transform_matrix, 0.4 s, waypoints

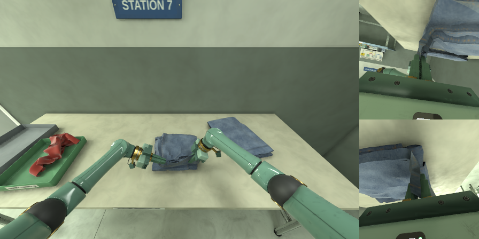R 525 -61 872, 0 47 -88, -100 0 0, 7. L 495 86 908, 0 -89 -46, 100 0 0, 3. Base. Head 0 37. Camera 133 0 1450, 80 0 -60, 0 -100 0
right matrix: 0.001 -1.000 0.001 0.525 -0.883 0.000 0.469 -0.061 -0.469 -0.001 -0.883 0.872; gripper: 0.007
left matrix: -0.002 1.000 -0.001 0.495 0.464 0.000 -0.886 0.086 -0.886 -0.002 -0.464 0.908; gripper: 0.003
base: 0.000 0.000 0.000
head: 0.001 0.649

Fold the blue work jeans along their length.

right matrix: 0.000 -1.000 -0.002 0.525 -0.883 0.000 0.470 -0.061 -0.470 0.001 -0.883 0.872; gripper: 0.005
left matrix: -0.001 1.000 0.002 0.510 0.465 0.002 -0.885 0.089 -0.885 0.000 -0.465 0.905; gripper: 0.001
head: 0.000 0.651
